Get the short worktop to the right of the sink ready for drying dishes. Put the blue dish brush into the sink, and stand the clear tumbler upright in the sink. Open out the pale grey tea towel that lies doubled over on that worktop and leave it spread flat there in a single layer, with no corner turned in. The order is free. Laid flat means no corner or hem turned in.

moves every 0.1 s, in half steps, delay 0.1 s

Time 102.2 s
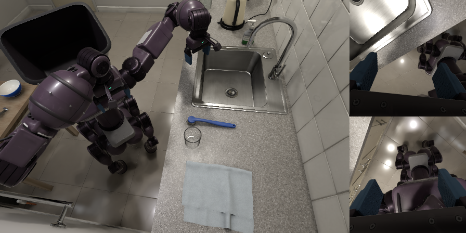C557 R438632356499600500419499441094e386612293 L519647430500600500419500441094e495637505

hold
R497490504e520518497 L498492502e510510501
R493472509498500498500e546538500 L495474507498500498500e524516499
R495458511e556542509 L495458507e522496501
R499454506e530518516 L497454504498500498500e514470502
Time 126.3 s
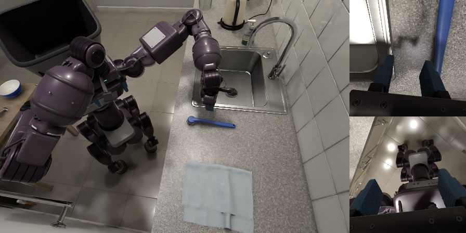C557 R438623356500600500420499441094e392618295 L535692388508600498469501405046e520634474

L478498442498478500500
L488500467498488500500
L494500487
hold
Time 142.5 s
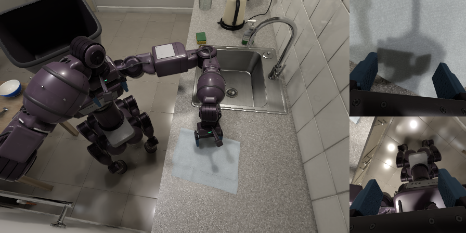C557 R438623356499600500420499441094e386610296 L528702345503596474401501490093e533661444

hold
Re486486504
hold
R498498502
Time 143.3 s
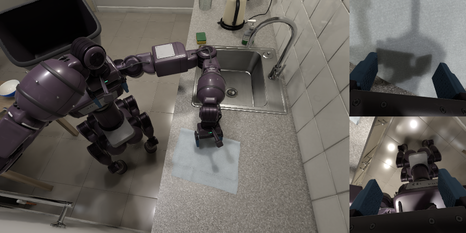C557 R438624355499600500419500441094e380603297 L528703345503597474401500490093e533661444

R522526485496506499500 L506492481498496498500
R538548469494512497460 L509498475498496498500
R551566459492514497465 L514496466498494498500
R555572459487516496500 L517492457496492499460
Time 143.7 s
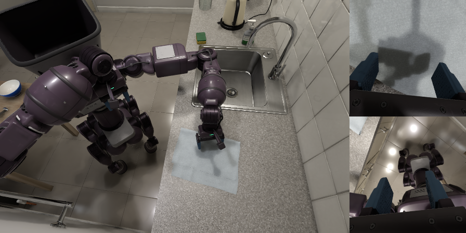C557 R444631351501600496416498446054e382605297 L530702341504596473401501487084e533662441

R559574456487516496500e524526495 L518488451494492499460
R561576454487518494500e524524497 L520490449494492499500
R562578452487518494500e526528497 L521490447494490499500
R560576452487518494500 L521490445492490499500
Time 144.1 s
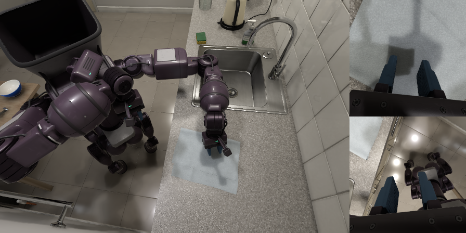C557 R456646342503599487410497456036e387611295 L534700331506595470402501481036e533665432

R559574454487516494500 L521488445492490499500e496502454
R559576456487516496500 L521490445494490499500
R561580454487518496500 L523490443494490499500
R560578452487518496500 L521490443494492497500
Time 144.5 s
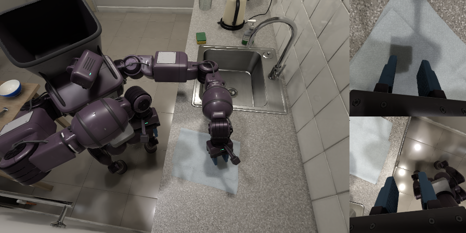C557 R468662333504597478405496468036e394618295 L538697319509594466403500474036e533666423

R561576454487518494500 L521488447494492497500
R561574454487516494500 L520490449494490497500
R561578454487516494500 L520492451494490499500
R561578454487518494500 L520492451494492499500
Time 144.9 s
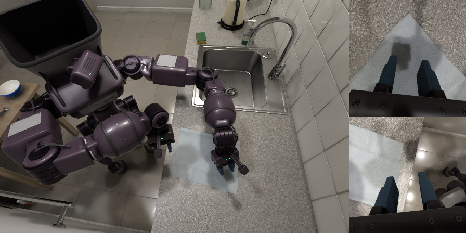C557 R480677323504595469402497480036e402626297 L543695308513592463405500468036e531667412

R553570459487516496500e539536523 L515490458494494499500
R546558464489514495500 L510492468496494499500
R535540473491510495500 L507494479
R522526485 L506498483498496498500
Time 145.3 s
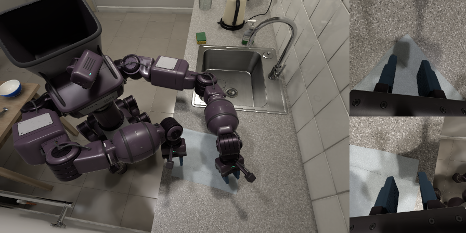C557 R491691315502592461400499491036e410634302 L546694300515591461407500464036e528667404

R511512493498502498500 L504500487
hold
R500500500
hold
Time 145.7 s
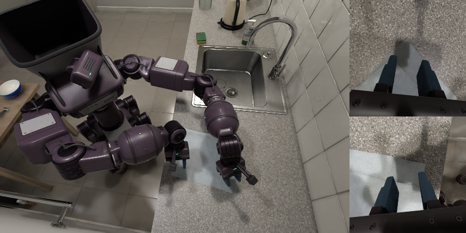C557 R493693314503591459400500493036e412637303 L546693298516590460407500462036e528667402

hold
hold
hold
L500500500
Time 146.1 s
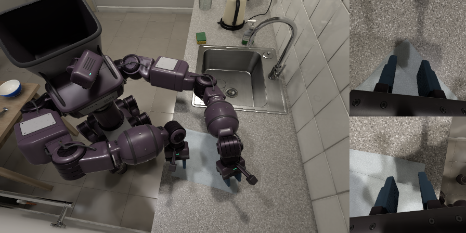C557 R493693314503591459400500493036e412637303 L546694298516590460407500462036e528667402

L502502500
hold
hold
hold
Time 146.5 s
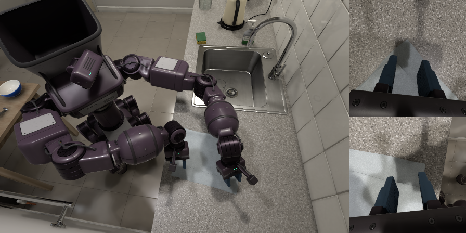C557 R493693314503591459400500493036e412637303 L547694298516590460407500462036e528668402

R493514491 L497514494498500500500
R489530479 L496530488
R488546471 L498542484
R493548475 L502540482
R495542480 L504536483
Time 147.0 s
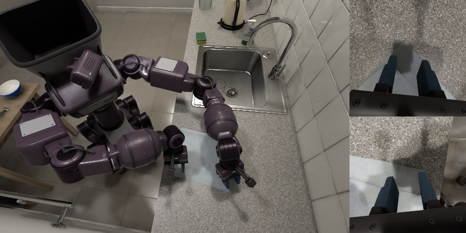C557 R491698310503591459400500493036e411640301 L546699296516590459407499462036e527670401

R500534484 L504530487
R501522490 L503520492
hold
R500498500
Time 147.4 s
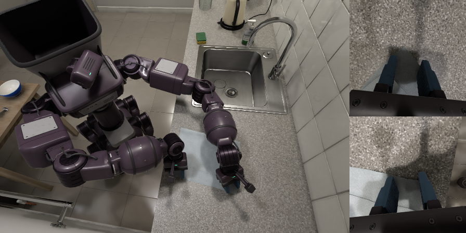C557 R491706307503591459400500493036e410644299 L547705294516590459407499462036e526673398

hold
hold
R500504498
R500504498 L502504498
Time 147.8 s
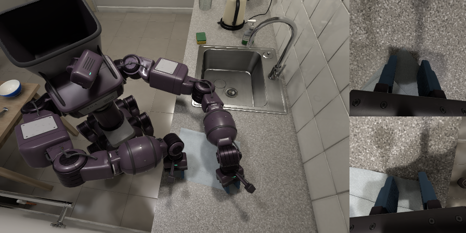C557 R491706307503591459400500493036e410644299 L547705294516590459407499462036e525673398

R500504498 L502502498
R502506498 L500504498
R502506498 L500506498
R500508498 L502508498
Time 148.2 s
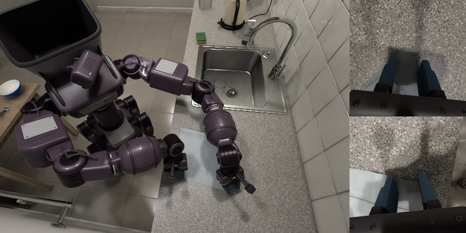C557 R491706306503591459400500493036e410644299 L547706293516590459407499462036e525673398

L501506496
R500506498 L501506496
hold
L502504498
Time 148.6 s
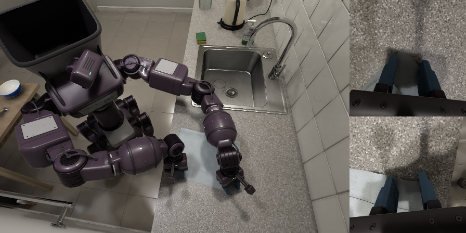C557 R491706306503591459400500493036e410644299 L547707293516590459407499462036e525674397

L502504498500500500497
R500504500500500500490 L502504498500500500490
R500504500500500500490 L502504498500500500490
R500506498500500500490 L500504498500500500490
R500506498500500500490 L500506500500500500490
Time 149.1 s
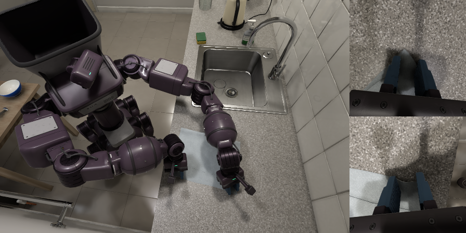C557 R491706306503591460400500493026e410644299 L547707292516590459407499462026e525674397

R502504498500500500490 L500506500500500500490
R502504500500500500490 L502504500500500500492
R502506500500500500492 L502506500500500500492
R500506500500500500495
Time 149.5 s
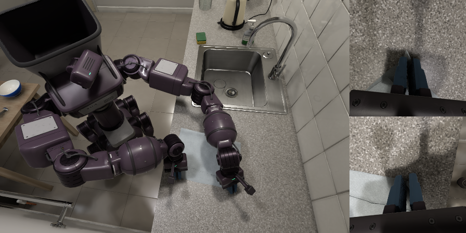C557 R491706306502591460400500493007e410644299 L547707292516590459407499463006e525674397

L502506500500500500495
hold
R500506498500500500500 L502504500
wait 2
R500504500 L502506498
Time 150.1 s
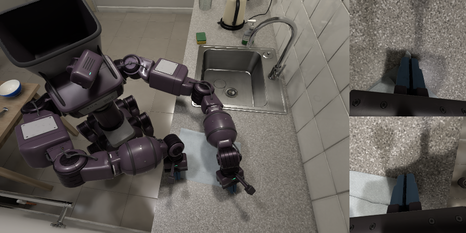C557 R491706306503591460400500493002e410644299 L547707292516590459407499463002e525674397

hold
R500506498 L502504500
hold
L502506500
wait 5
R500508498 L502508498
hold
L502506500
hold
R500506498
L502508498
hold
L502506500
hold
hold
R500508498
hold
R500506498
L502508498
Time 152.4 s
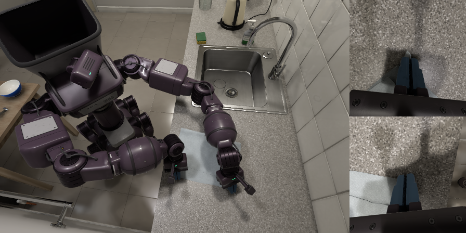C557 R491706306503591460400500493002e410644299 L547707292516590459407499463002e525674397

hold
hold
R500508498 L502506500
hold
hold
L502508498
hold
hold
R500506498 L502506500
hold
R500508498
L502508500
hold
R500506498
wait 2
R503494506498496498500 L505494505500500498500
R506480513498490496500 L506478515496498497500
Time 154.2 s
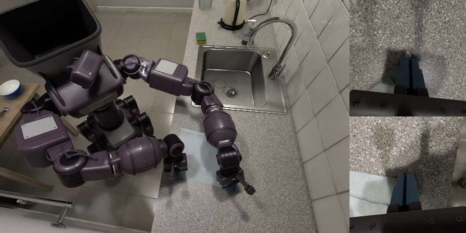C557 R491706306503591460400500493002e410644299 L547707292516590459407499463002e525675397

R510454527495480493500 L510452529491498495500
R513430539493472491500 L511430541487498494500
R514420549492468489500 L512420547487498494500
R516426546492468489500 L512428545487498494500
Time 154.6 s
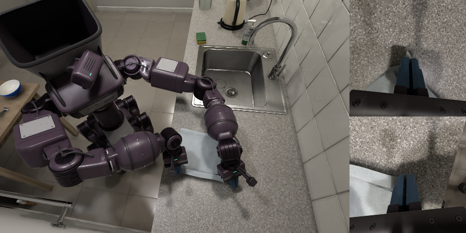C557 R493698311513590457402504480002e409639299 L549698297519587454408500462002e528672404

R512454529495480493500 L510458529
R503482510498492498500
L502504500
L502504498
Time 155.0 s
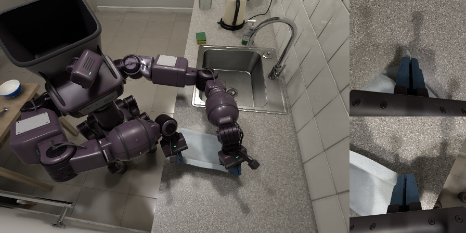C557 R495687318524587457406508466002e408632301 L550688304522583449408501461002e531668412

hold
R500500502
R500504500 L500502498
hold
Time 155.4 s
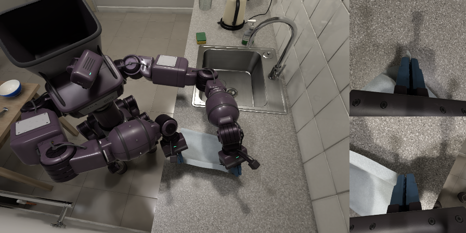C557 R495687318524587457406508466002e408632301 L550687304522583449408501461002e531668412

hold
hold
L500500500
hold
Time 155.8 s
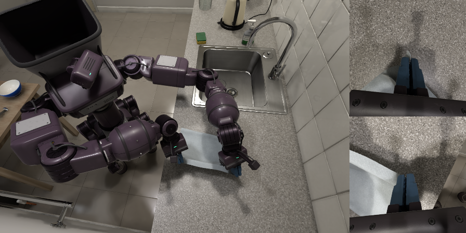C557 R495687318524587457406508466002e408632301 L550687304522583449408501461002e531668412

hold
R503482510500492498500 L501482510496498499500
R507462521497486494500 L505462522492498497500
R508450529497484492500 L506450529491498495500e509476537
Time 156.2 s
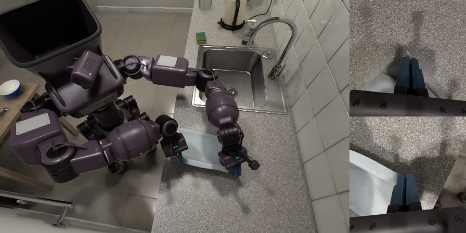C557 R495687318525587457407508464002e408632300 L551687304523583449408500460002e531668412

R508452531497482492500 L506452531491498495500e509474537
R513442537495476493500 L509442535489496495500
R516428546493468491500 L512426547487496496500
R518416558490466487500 L513414557485498494500
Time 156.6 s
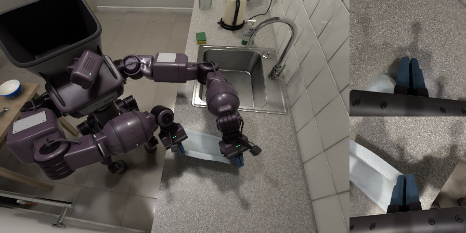C557 R497676324535584459413512451002e407627302 L552676310527578444409501458002e533663421

R516416560492466487500 L514414561485498492500
R518422560492466487500 L514422559485498492500
R520426560492464487500 L516424560485496492500
R518424564490464487500 L514422563485496492500
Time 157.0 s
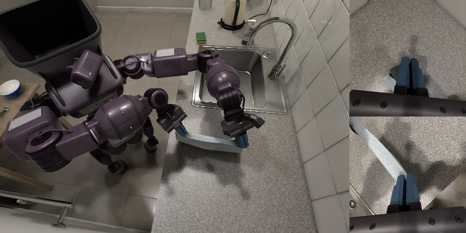C557 R501659336552578465429516431002e405619305 L555659323532570436410501457002e533656434

R515422567490466487500e499466524 L514420565485498492500e491458570
R515424569492466487500e501470524 L515424567485498494500
R517426568492466487500e501474522 L515426569485496494500
R517428568493466489500e503476524 L515426569485496492500
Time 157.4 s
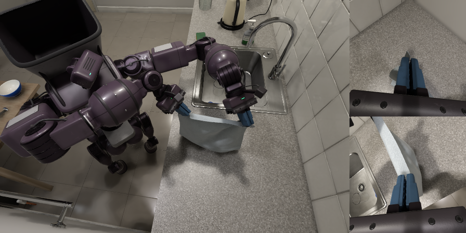C557 R504643350566570475450516415002e405613309 L558642336537561430411501455002e531648448

R517428568492466487500e507480525 L515426569485498492500
R515426571492464487500 L515426569485498492500
R514426573490464487500 L515424571485496492500
R513426571490466487500 L515426571485496492500
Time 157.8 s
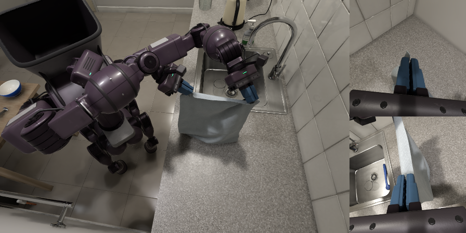C557 R507628364577563489474515405002e406609314 L561627350541551424412501453002e526640463

R517428568492466487500 L515426571485496492500
R515428571492466487500 L515426569485498492500
R513426571492466487500 L515424569485498492500
R513428571492466487500 L515426569485496494500
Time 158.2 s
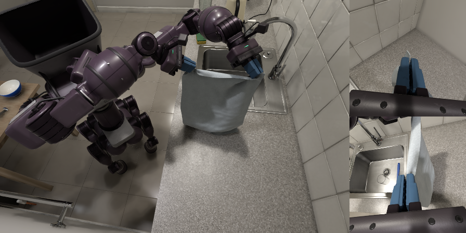C557 R510613379583556504499510400002e409606321 L563612364546540420413501450002e517629476

R513430569492466487500 L515432567487496494500
R512438561493470489500 L514438559487496494500
R509448551495474491500 L510448549489498493500
R506464533497482492500 L508464533493498495500
